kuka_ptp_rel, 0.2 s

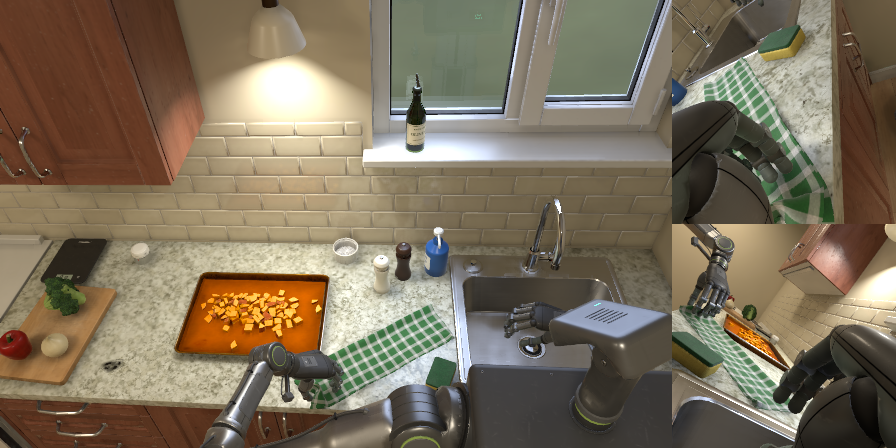R joints 14 4 100 74 -82 -63, 545 -39 988, 11 60 -79, 15 78 61, 40, tips 18 26 148, 25 84 149, 5 84 149, -15 85 145, -33 88 130. L joints -17 66 109 96 -60 -61, 373 505 945, 0 -1 -100, -47 88 -1, 55, tips 17 -19 148, 25 -92 149, 5 -92 149, -15 -93 144, -33 -95 130. Torso joints 875. Camera -384 311 2292, 73 11 -68, 9 -99 -7

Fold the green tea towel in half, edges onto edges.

R: GRIP(40.1)
L: PTP_REL {A1 0.13, A2 -0.46, A3 -0.57, A4 1.37, A5 -1.20, A6 -3.06}
